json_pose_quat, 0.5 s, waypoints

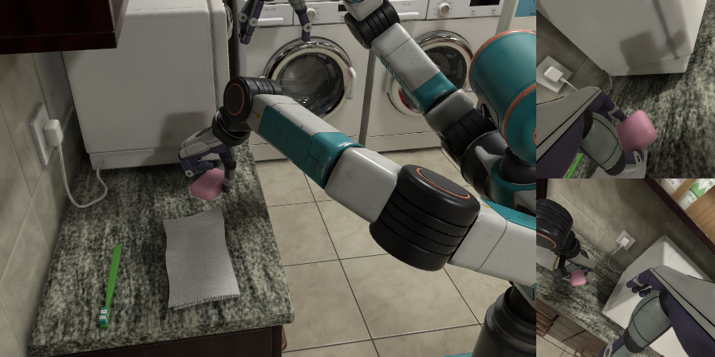R 518 -274 296, 0 0 -100, 100 0 0, 93, tips 15 -10 122, 21 103 119, 4 105 123, -13 105 119, -28 101 98. L 663 -149 73, 0 0 -100, -80 60 0, 25, tips 14 -13 122, 15 -75 123, 7 -32 71, -8 -29 64, -17 -31 57. Camera 679 613 592, -13 -82 -56, -99 16 0
{"right": {"position": [0.518, -0.274, 0.296], "rotation": [0.001, -0.707, -0.707, 0.000], "gripper": 0.093, "thumb": [0.015, -0.010, 0.122], "index": [0.021, 0.103, 0.119], "middle": [0.004, 0.105, 0.123], "ring": [-0.013, 0.105, 0.119], "little": [-0.028, 0.101, 0.098]}, "left": {"position": [0.663, -0.149, 0.073], "rotation": [0.002, 0.447, -0.895, 0.001], "gripper": 0.025, "thumb": [0.014, -0.013, 0.122], "index": [0.015, -0.075, 0.123], "middle": [0.007, -0.032, 0.071], "ring": [-0.008, -0.029, 0.064], "little": [-0.017, -0.031, 0.057]}}

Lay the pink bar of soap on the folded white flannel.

{"left": {"position": [0.682, -0.096, 0.075], "rotation": [-0.001, 0.675, -0.738, -0.002], "gripper": 0.010, "thumb": [0.017, -0.036, 0.117], "index": [0.018, -0.054, 0.119], "middle": [0.007, -0.032, 0.072], "ring": [-0.008, -0.028, 0.064], "little": [-0.016, -0.030, 0.058]}}
